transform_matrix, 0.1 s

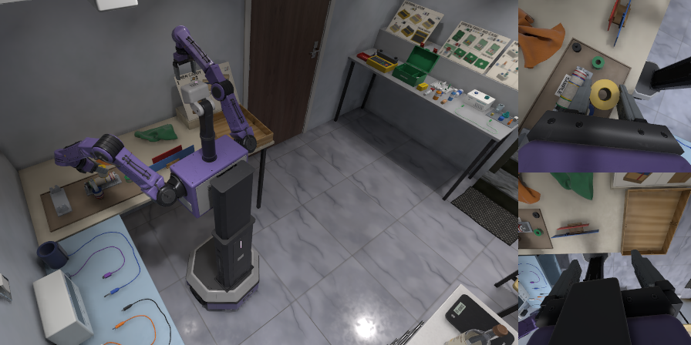R 535 -242 525, 0 0 -100, 0 -100 0, 94. L 509 346 217, 7 -57 -82, -99 -11 0, 46. Base. Camera -757 579 1372, 44 -51 -73, -71 -70 6
right matrix: 1.000 0.002 0.002 0.535 0.002 -1.000 0.000 -0.242 0.002 0.000 -1.000 0.525; gripper: 0.094
left matrix: 0.093 -0.993 0.067 0.509 -0.811 -0.115 -0.574 0.346 0.578 -0.001 -0.816 0.217; gripper: 0.046
base: 0.000 0.000 0.000

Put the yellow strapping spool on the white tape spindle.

right matrix: 1.000 0.001 0.002 0.535 0.001 -1.000 0.000 -0.242 0.002 0.000 -1.000 0.525
left matrix: 0.094 -0.993 0.067 0.530 -0.811 -0.115 -0.573 0.391 0.577 0.000 -0.817 0.236; gripper: 0.036
base: 0.000 0.000 0.001
